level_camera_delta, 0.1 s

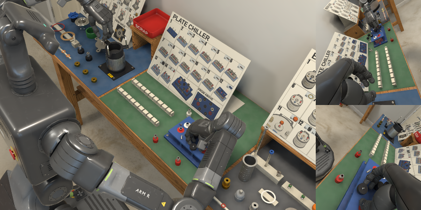R 139 1024 725, 0 100 0, -66 0 75, 29, tips 15 26 125, 24 71 126, 6 69 126, -10 40 66, -22 39 59. L -218 838 1111, 0 100 0, -87 0 49, 14, tips 15 -32 124, 24 -61 126, 6 -61 125, -10 -40 66, -22 -40 59. Base. Camera 1103, 0 75 67, 100 0 0

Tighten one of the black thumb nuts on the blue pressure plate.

R478500504500500500498t500500500i499497499m500499499r500500499l500500500 L502501501500500500500t500500500i500500500m500501500r500500500l500500500 B500500500
